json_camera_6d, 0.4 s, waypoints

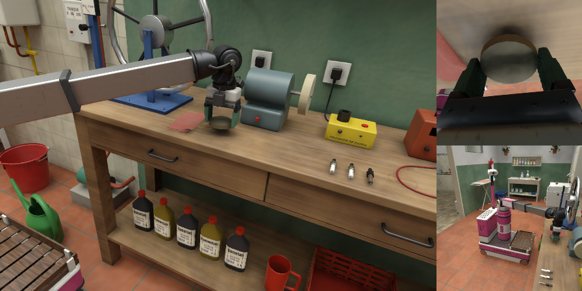R 10 -82 852, -7 88 47, 93 23 -29, 77. Camera 379, 7 -88 -48
{"arm": {"position": [0.010, -0.082, 0.852], "rotation": [0.364, -0.417, 0.833, 0.929, 0.229, -0.291], "gripper": 0.077}}

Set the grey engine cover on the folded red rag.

{"arm": {"position": [-0.071, -0.116, 0.887], "rotation": [0.364, -0.417, 0.833, 0.929, 0.229, -0.291], "gripper": 0.060}}
